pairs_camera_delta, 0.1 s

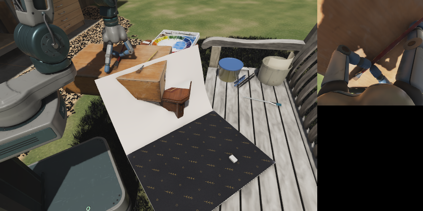R -184 -224 840, 7 72 69, 95 16 -25, 2, tips 0 -10 127, 121 0 141, 0 11 128, -122 0 140. Camera 705, -6 -72 -69

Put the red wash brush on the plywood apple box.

position x=+1 y=+1 z=+1 grip=-2 thumb thumb_x=+0 thumb_y=+2 thumb_z=-2 index index_x=+0 index_y=+0 index_z=+0 middle middle_x=+0 middle_y=-2 middle_z=-1 ring ring_x=+0 ring_y=+0 ring_z=+0
